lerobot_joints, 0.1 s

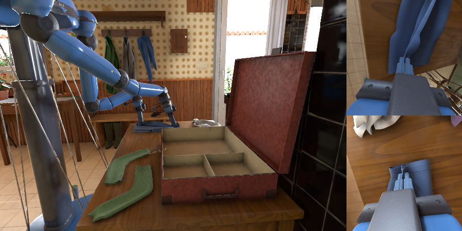R joints -47 50 29 -16 -68 52, 565 226 32, 33 -2 -95, 0 -100 2, 5. L joints 39 -9 116 29 -114 -31, 345 302 37, 15 -45 -88, -8 -89 45, 3. Torso joints 617. Base. Camera 503 -972 388, 5 97 -24, 100 -6 -2
{"right_j1.pos": -47.3, "right_j2.pos": 50.2, "right_j3.pos": 29.2, "right_j4.pos": -15.8, "right_j5.pos": -67.9, "right_j6.pos": 51.5, "right_grip.pos": 6, "left_j1.pos": 39.2, "left_j2.pos": -8.6, "left_j3.pos": 115.5, "left_j4.pos": 29.5, "left_j5.pos": -114.5, "left_j6.pos": -30.8, "left_grip.pos": 3, "t1.pos": 616.9, "forward.pos": 0.0, "left.pos": 0.0, "turn_left.pos": 0.0}

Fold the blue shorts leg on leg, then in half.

{"right_j1.pos": -47.3, "right_j2.pos": 50.4, "right_j3.pos": 28.7, "right_j4.pos": -15.9, "right_j5.pos": -67.6, "right_j6.pos": 51.7, "right_grip.pos": 38, "left_j1.pos": 39.2, "left_j2.pos": -8.6, "left_j3.pos": 115.5, "left_j4.pos": 29.5, "left_j5.pos": -114.4, "left_j6.pos": -30.8, "left_grip.pos": 37, "t1.pos": 616.9, "forward.pos": 0.0, "left.pos": 0.2, "turn_left.pos": 0.0}
